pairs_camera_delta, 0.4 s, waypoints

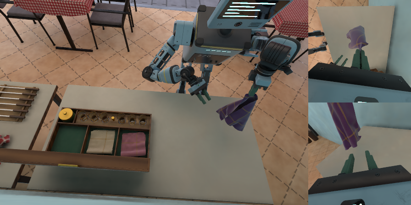R 323 -13 998, 56 83 -1, -78 52 -35, 34. L 455 -46 753, 4 65 76, -34 72 -61, 2. Base. Camera 1022, 6 -50 -86

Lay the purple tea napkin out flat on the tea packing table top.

R: position x=+21 y=-3 z=+8 rotation rx=-0.2 ry=+1.0 rz=+1.8 | L: position x=+14 y=-1 z=+4 rotation rx=-0.1 ry=+2.3 rz=-6.2 grip=-2 | base forward=+0 left=+0 turn_left=+0.0
